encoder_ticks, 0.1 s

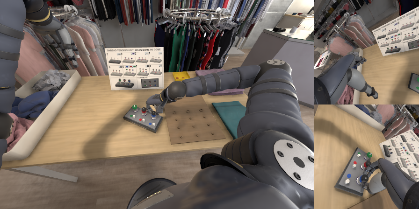R joints 99 67 -112 132 56 -49 48, 444 -190 87, 0 0 -100, 87 50 0, 17, tips 15 31 123, 23 63 125, 6 63 124, -10 43 56, -22 42 51. L joints 89 6 -41 79 39 -115 43, 609 47 377, 0 0 -100, -100 0 0, 96, tips 15 12 123, 21 -106 124, 4 -106 125, -13 -107 122, -28 -104 102. Torso joints 657. Base. Camera 120 -38 547, 59 -32 -74, -47 -88 0
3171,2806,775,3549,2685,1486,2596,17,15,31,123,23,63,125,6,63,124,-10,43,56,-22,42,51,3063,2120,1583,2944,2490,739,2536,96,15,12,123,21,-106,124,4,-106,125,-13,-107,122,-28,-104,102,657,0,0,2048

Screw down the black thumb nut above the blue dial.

3128,2754,816,3589,2561,1301,2913,1,18,44,119,22,56,123,6,57,122,-10,43,56,-21,41,52,3063,2120,1583,2943,2490,739,2536,96,15,12,123,21,-106,124,4,-106,125,-13,-107,122,-28,-104,102,656,0,0,2048
